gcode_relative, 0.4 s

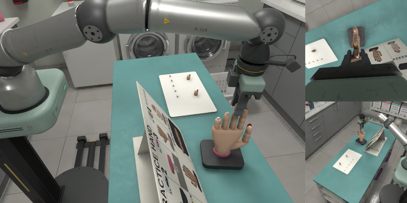R 719 -222 233, -3 2 -100, -23 -97 -1, 29. Base. Camera 450 -626 623, 6 77 -64, 99 -12 -5

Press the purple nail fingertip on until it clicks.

G91 G1 X-0.1 Y0.2 Z-0.2 A0.0 B0.0 C0.0 S0.1
